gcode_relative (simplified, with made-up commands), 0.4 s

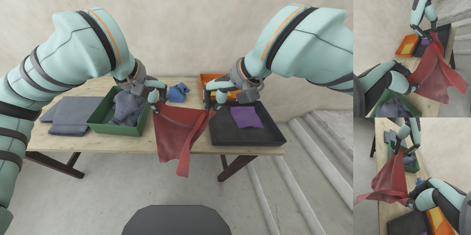R 402 -103 1080, -9 -7 -99, 78 61 -12, 0, tips 14 35 103, 18 45 105, 3 44 105. L 405 52 1078, -14 -1 -99, -83 55 12, 0, tips 14 -34 104, 18 -45 106, 4 -45 105. Base. Head 0 40. Camera 165 0 1326, 64 0 -77, 0 -100 0

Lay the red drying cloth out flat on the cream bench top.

T1 G91 G1 X47.3 Y0.1 Z-22.8 A1.6 B-2.0 C-0.1 S0.0
T2 G91 G1 X46.2 Y0.1 Z-23.0 A-1.3 B-2.0 C0.4 S0.0
